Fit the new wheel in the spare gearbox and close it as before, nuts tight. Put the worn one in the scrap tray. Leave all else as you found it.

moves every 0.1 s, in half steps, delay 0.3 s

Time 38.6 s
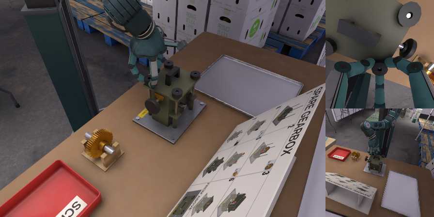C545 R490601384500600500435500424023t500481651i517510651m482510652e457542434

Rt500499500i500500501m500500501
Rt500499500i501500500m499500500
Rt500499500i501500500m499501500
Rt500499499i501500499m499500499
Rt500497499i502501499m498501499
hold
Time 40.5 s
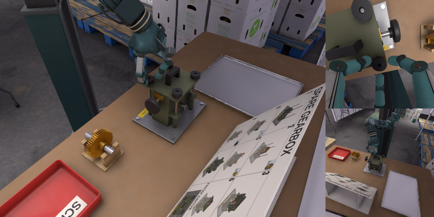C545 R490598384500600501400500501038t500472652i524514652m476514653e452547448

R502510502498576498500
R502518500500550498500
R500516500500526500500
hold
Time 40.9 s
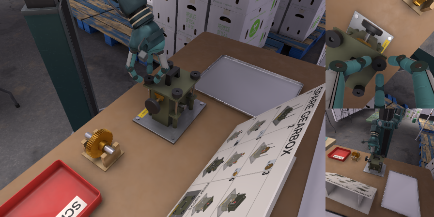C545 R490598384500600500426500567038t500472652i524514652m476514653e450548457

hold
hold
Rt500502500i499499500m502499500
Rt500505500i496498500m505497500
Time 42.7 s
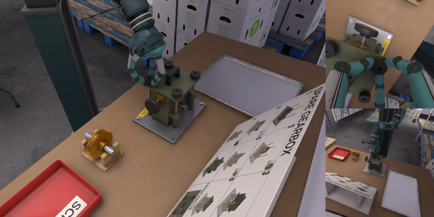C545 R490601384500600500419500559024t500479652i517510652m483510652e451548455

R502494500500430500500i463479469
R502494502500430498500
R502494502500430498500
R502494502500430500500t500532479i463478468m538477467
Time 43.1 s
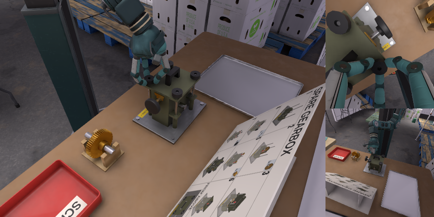C545 R490601384499600500400499509023t500480651i517510651m483510652e452547448

R502494502500430502500
R502494502502430502500
R502494502502430500500
R502494502500452500500
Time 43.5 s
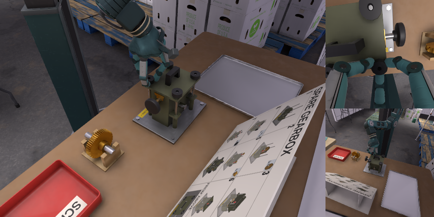C545 R490601384500600500410500457023t500480651i517510651m483510652e455544439

hold
hold
R502494504500500500500t500528483i467481474m534479473
R500494502t500513494i485491491m516490491
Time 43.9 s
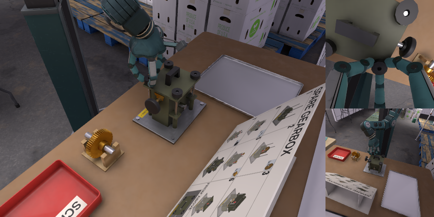C545 R490601384500600500435500424023t500480651i517510651m483510652e457542434

Rt500499500i499500500m500500501
Rt500499500i501500500m499500500
Rt500499500i501501500m499501500
Rt500499500i501501500m499500499
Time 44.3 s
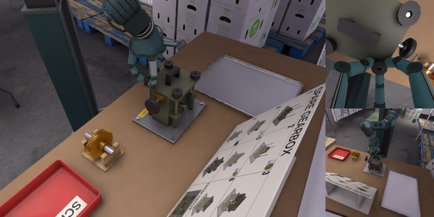C545 R490601384500600500435500424024t500479652i517510652m483510652e457542433

Rt500496500i503501500m498501499
R500502502i502501499m498501499
Rt500498499
Rt500499500i502501500m498501500
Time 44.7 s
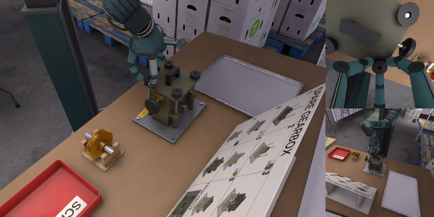C545 R490600384500600500435500424030t500477652i520512652m480512653e457542433

R498500500500502500500m498501500
R500492500500514500500t500499501i502501501
R500484500500530500500
R500488500500556500500t500499500
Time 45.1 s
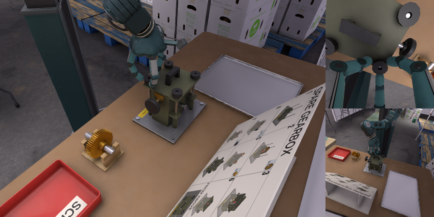C545 R490600384500600500435500424035t500474652i522513652m478513652e457542434

R500496500500580500500t500499500
R498498500500594500500
R498498502500596500500
R500500502500596500500
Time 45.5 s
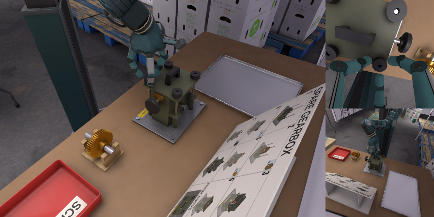C545 R490598384500600500414500449037t500473652i523513652m477513652e455544439

R500500502498596500500
R500500502498598500500
R500502502498596500500
R500510500498574500500
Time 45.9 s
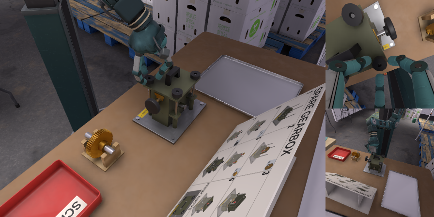C545 R490598384500600501402500520038t500472652i523514652m477514652e451548451

R502520500498550500500
R502518500500526500500
R502508500500508500500
hold
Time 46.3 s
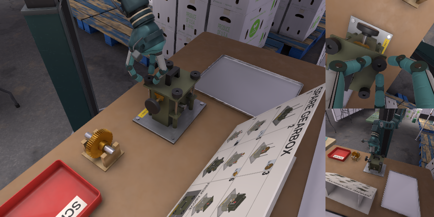C545 R490599384500600500432500573038t500472652i523514652m477514652e450549457

R500500502
hold
hold
Rt500504500i496498500m503498500
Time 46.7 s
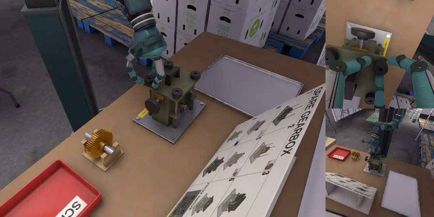C545 R490601384500600500438500578038t500472652i523514652m477514652e450549458

hold
Rt500505500i496497500
Rt500504500i496497500m503498500
Rt500504500i496498500m503498500
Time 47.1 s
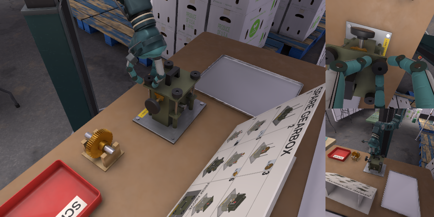C545 R490601384500600500438500578033t500475652i521512653m478512652e450549458

Rt500499500i499500500m503498501
R500498500500494500500t500504498i494496497m504497498
R500496500500480500500t500520490i474485484m523486486
R500494500500464500500t500533480i461477468m537479470
R500492500500446500500t500534478i459476464m539478466
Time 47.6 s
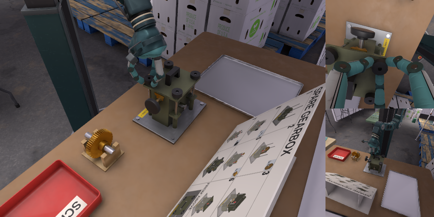C545 R490601384500600500437500578028t500477653i519511653m481511653e450549458

R500492500500434500500t500534478i459476463m538478466
R500492500500430498500t500533479i460476464m537478467
R500492500500430498500m537479468
R500492500500430500500t500531480i460477465
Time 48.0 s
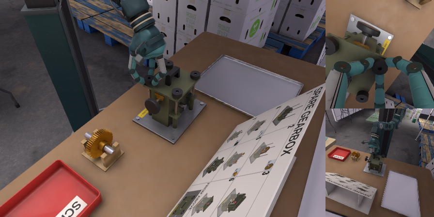C545 R490601385499600500415499553023t500480651i518510652m483510651e451548455

R500492500500430500500i460477466m536479469
R500492498500430500500
R500492498502428500500
R500492498502430500500
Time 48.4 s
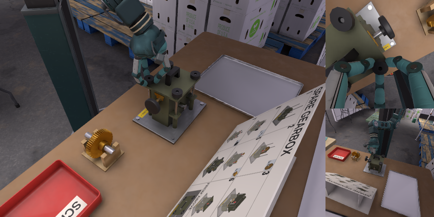C545 R490601385500600500400500502023t500481651i518510652m483510651e452547447

R500492498500430500500t500530481i461477466
R500492498500430500500
R500492498500440500500
R502492500500468500500
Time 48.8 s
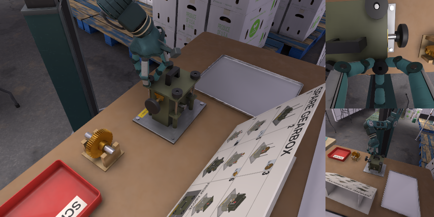C545 R490601385500600500413500451023t500481651i518510652m483510651e455544438

hold
hold
Rt500519490i473484482m524487484
Rt500503499i495497498m505497498
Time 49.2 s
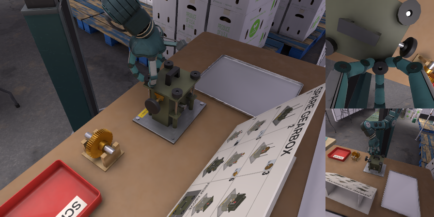C545 R490601385500600500435500424023t500481651i518510652m483510651e457542434

R502492500500500500500t500499500i501500500m499500500
Rt500499500m499500500
Rt500499499i501501499m500500499
Rt500498499i502501499m500500499
R498502500t500495500i505503500m497502499
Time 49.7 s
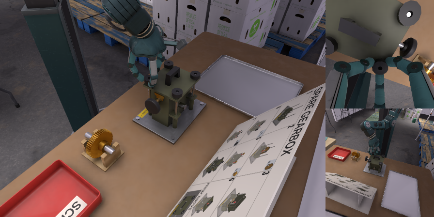C545 R490600384501600500435500424028t500479652i519511653m480511653e457542434

Rt500495501m496502500
Ri503502500m496502500
Rm498501501
R500498502500506500500
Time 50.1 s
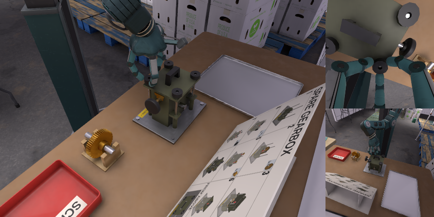C545 R490600384500600500435500424034t500475651i523513652m478512652e457542434

R500488500500520500500
R498486498500542500500
R498492500500570502500
R500498502500590500500
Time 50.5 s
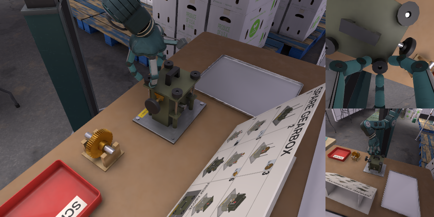C545 R490599384500600500432500427039t500473652i524514652m476514653e457542434

R500500502500596500500
R500500500498596500500
R500498500498596500500
R500498502500596500500
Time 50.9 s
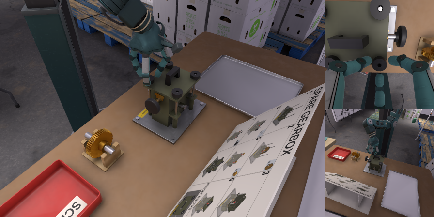C545 R490598384500600501403500474039t500473652i524514652m476514653e453546444

R500500502500596500500
R500506502498586500500
R500516502498562500500
R500520500498538500500
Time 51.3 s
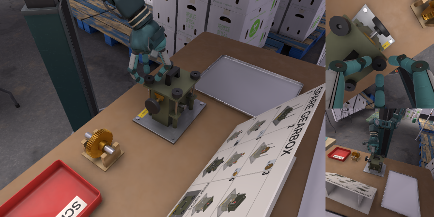C545 R490598384500600501411499546039t500473652i524514652m476514653e451548454

R500512500498518500500
hold
hold
Rt500501500i499499500m502499499
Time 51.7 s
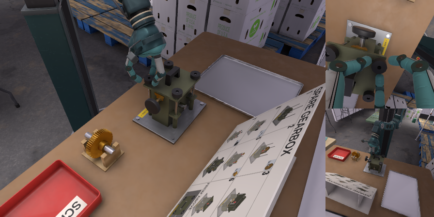C545 R490601384500600500437500578039t500473652i524514652m476514653e450549458

Rt500504500i494497500m505497499
Ri491495500m505497500
Rt500504500i496498500
Rt500499500i496498500m504498500
Rt500502499i496498498m504498498
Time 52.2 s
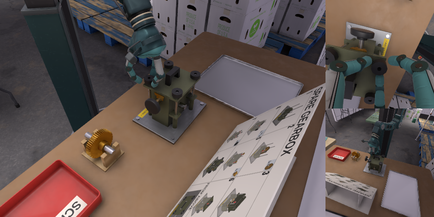C545 R490601384500600500438500578033t500475652i522513652m478513652e450549458

Rt500517492i478487487m521488488
Rt500530483i464479472m535480473
Rt500536477i458476461m542476462
R500496500500488500500t500531481i462478467m538478468
R500492502500472500500t500527485i466481473m535480473
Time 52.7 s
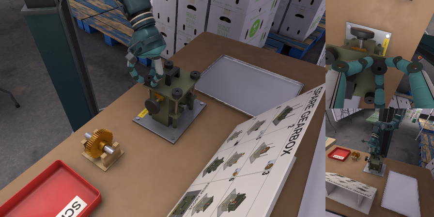C545 R490601384500600500438500578025t500478651i517510652m482510652e450549458

R500492502500452500500t500530482i463479468m539478468
R500492502502438500500t500534478i459477462m542476462
R500492504500430498500t500537474i457475456m544474456
R500492504500428498500
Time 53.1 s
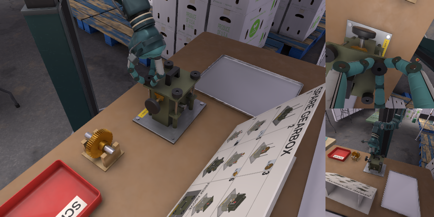C545 R490601384500600500427500568023t500479651i516509651m482510651e450548456

R500492504500430500500
R500492504500430500500
R498492504502428500500
R498492504502428500500
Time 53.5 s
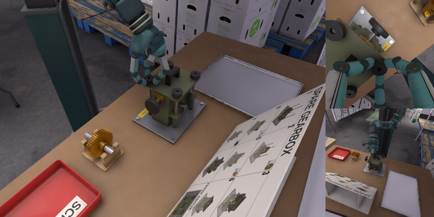C545 R490601384500600500403500522023t500480651i516509651m482510651e452547450

R498492504502430500500
R496492504502430500500
R496492504500430500500
R496492504500432500500
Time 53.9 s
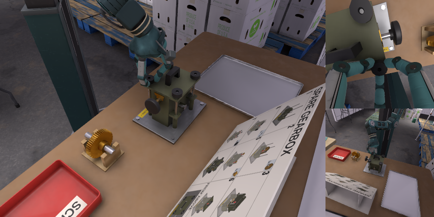C545 R490601384500600500405500469023t500480650i516509651m482510651e454545441

R496492504502454500500
R496492504502482502500
Rt500536475i456476456
Ri456476456
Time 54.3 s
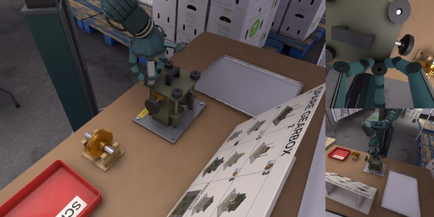C545 R490601384501600500432500427023t500480650i516509651m482510651e457542434

Rt500531480i460479464m541477464
Rt500514493i480490489m520489489
Rt500499500i500500501m500500501
Rt500499500i501500500m499500500
Rt500499499i501500499m499501499
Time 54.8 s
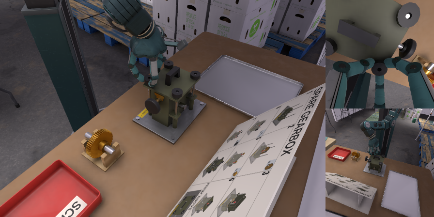C545 R490601384500600500435500424023t500480651i516509651m482511652e457542434

Rt500499500i500500499m499501499
R498500502500500500500t500498500i500500499m498501500
Rt500498500i500500498m498501500
R498500500t500499500
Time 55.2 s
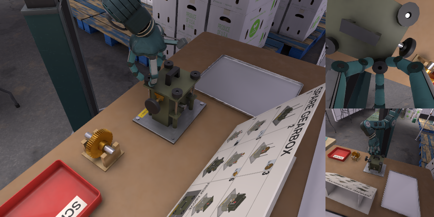C545 R490600384500600500435500424029t500477651i520511653m480512652e457542434

Rt500501500
R500498500500502500500i499499499
R500492500500514500500
R500486500500528500500i498499500
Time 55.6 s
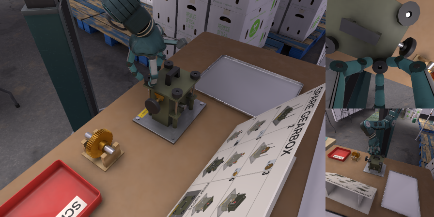C545 R490600384500600500435500424032t500476651i521512651m478513652e457542434

R500488500500554500500
R500494500500582500500
R498500500500596500500t500498501i503502501m499501501
R500500502498596500500t500497501i504503501m498501501
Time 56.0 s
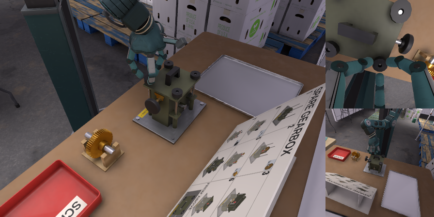C545 R490598384500600500419500441031t500477651i519511651m478513652e456543437

R500500502498596500500t500497501
R500500500500596500500t500498501i503502501
R500500500500596500500t500498501
R502502502498596500500
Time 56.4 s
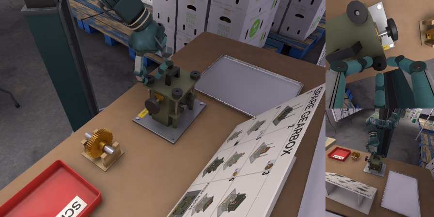C545 R490598384500600500401500510036t500474652i522513652m477513652e452547448

R502510502498576500500
R500520500498550500500
R500518500500526500500
R500506500500508500500
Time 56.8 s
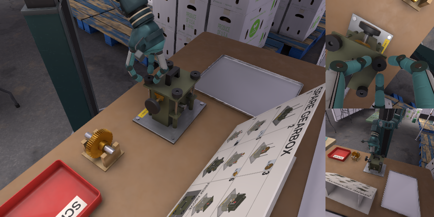C545 R490599384500600500429500570038t500472653i524514653m477514653e451548457

R500500500
hold
hold
hold
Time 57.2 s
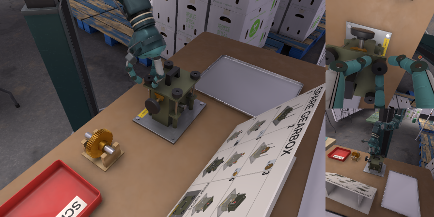C545 R490601384500600500438500578038t500472653i524514653m477514653e450549457

Rt500505500i496498500m504498500
Rt500506500i495497500
Rt500506500m505497500
Rt500506500i495497500m505497500
Rt500504498i495497498m504498498
Rt500515493i482489490m518490490
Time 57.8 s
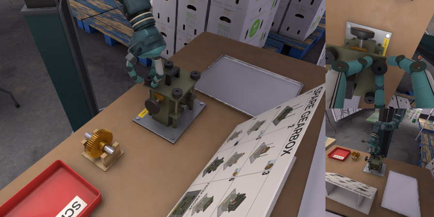C545 R490601384500600500438500578031t500477653i521512653m479512653e450549458

Rt500523487i472484481m528484481
Rt500523487
R500496502500494500500t500524487i472484481m528484481
R500492502500480500500t500525485i470483478m530482478
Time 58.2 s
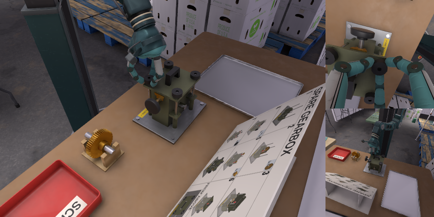C545 R490601384500600500438500578025t500479652i518510652m482510652e450549458

R500490502500464500500t500529482i466480473m534480473
R500490502500446500500t500532480i463479469m537478469
R500490504500434500500t500532479i462478468m538478467
R500490504500428498500
